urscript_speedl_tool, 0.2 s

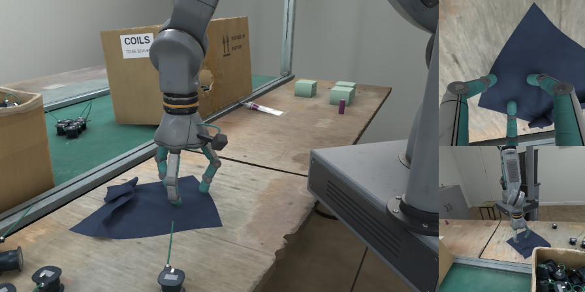R -65 340 662, -1 100 0, -95 -1 -30, 60, tips 0 -38 146, 33 19 147, -33 19 147. Camera 1115, 0 36 93, 100 0 0

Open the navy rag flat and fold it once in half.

speedl(in_tool([0.064, -0.106, 0.002, 0.03, -0.01, 0.40]), a=5)
rq_move(147)
set_thumb([0.000, 0.000, 0.000])
set_index([0.000, 0.000, 0.000])
set_middle([0.000, 0.000, 0.000])
